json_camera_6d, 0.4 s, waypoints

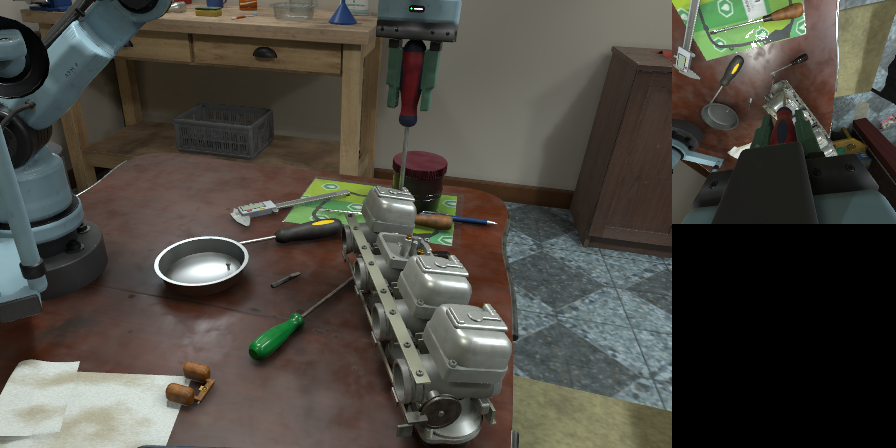R 96 -163 663, -6 93 36, 96 16 -24, 31. Camera 424, 3 -88 -48
{"arm": {"position": [0.096, -0.163, 0.663], "rotation": [0.278, -0.330, 0.902, 0.958, 0.157, -0.238], "gripper": 0.031}}

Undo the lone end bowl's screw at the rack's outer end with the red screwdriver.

{"arm": {"position": [0.097, -0.163, 0.663], "rotation": [0.950, -0.094, 0.299, 0.313, 0.350, -0.883], "gripper": 0.022}}
